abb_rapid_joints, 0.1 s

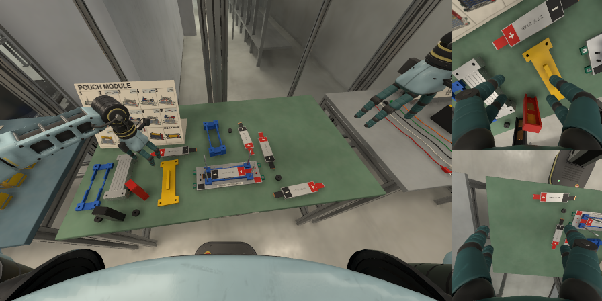R joints 90 73 -65 90 -90 115 92, 449 -440 340, 0 0 -100, -25 97 0, 112, tips 19 -66 131, 19 66 131, -19 66 131, -19 -66 131. L joints 74 68 -84 107 -98 84 -72, 449 312 128, -1 0 -100, -36 -93 1, 68, tips 19 42 131, 19 -42 131, -19 -42 131, -19 42 131. Torso joints 781. Base. Head 0 54. Camera 126 0 621, 58 0 -81, 0 -100 0
T_ROB_R: MoveAbsJ [90.4,73.0,-65.1,89.7,-90.1,115.2,92.2], vmax, fine, tool0;
T_ROB_R: g_MoveTo 111.7;
T_ROB_R: Set_thumb [18.6,-66.1,131.1];
T_ROB_R: Set_index [18.6,65.9,131.1];
T_ROB_R: Set_middle [-18.6,65.9,131.1];
T_ROB_R: Set_ring [-18.6,-66.0,131.1];
T_ROB_L: MoveAbsJ [74.4,68.0,-83.9,106.6,-97.7,83.7,-72.2], vmax, fine, tool0;
T_ROB_L: g_MoveTo 68.3;
T_ROB_L: Set_thumb [18.6,42.3,130.7];
T_ROB_L: Set_index [18.6,-42.2,131.1];
T_ROB_L: Set_middle [-18.6,-42.3,131.1];
T_ROB_L: Set_ring [-18.6,42.0,131.0];
Set_torso [780.7];
Set_base [0.0,0.0,0.0];
Set_head [0.1,54.4];

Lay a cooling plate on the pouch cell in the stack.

T_ROB_R: MoveAbsJ [90.4,73.0,-65.1,89.7,-90.2,115.2,92.2], vmax, fine, tool0;
T_ROB_R: Set_thumb [18.6,-65.8,131.2];
T_ROB_R: Set_index [18.6,65.7,131.2];
T_ROB_R: Set_middle [-18.6,65.7,131.2];
T_ROB_R: Set_ring [-18.6,-65.7,131.2];
T_ROB_L: MoveAbsJ [72.8,71.9,-83.6,103.6,-97.6,81.2,-71.3], vmax, fine, tool0;
T_ROB_L: g_MoveTo 68.7;
T_ROB_L: Set_thumb [18.6,42.5,130.7];
T_ROB_L: Set_index [18.6,-42.6,131.1];
T_ROB_L: Set_middle [-18.6,-42.1,131.0];
T_ROB_L: Set_ring [-18.6,42.4,131.0];
Set_base [-0.2,-0.2,0.0];
